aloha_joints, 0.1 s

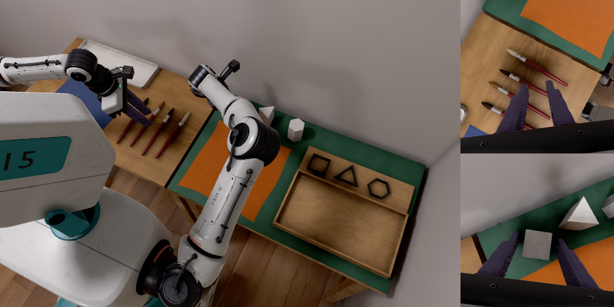R joints 116 9 -126 78 -83 70 -81, 600 -119 30, 34 -25 -91, -58 -81 0, 68. L joints 113 47 -91 116 106 -79 14, 419 112 126, 17 -26 -95, -84 -54 0, 32. Torso joints 199. Base. Camera 29 -412 959, 39 25 -88, 41 -91 -8
[1.967, 0.816, -1.595, 2.032, 1.859, -1.380, 0.241, 0.25, 2.016, 0.161, -2.193, 1.367, -1.451, 1.226, -1.406, 0.53, 0.199, 0.000, 0.000, 0.000]

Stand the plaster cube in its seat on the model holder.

[1.967, 0.816, -1.596, 2.032, 1.858, -1.379, 0.241, 0.25, 2.015, 0.162, -2.193, 1.367, -1.453, 1.224, -1.405, 0.22, 0.199, 0.000, 0.000, 0.000]
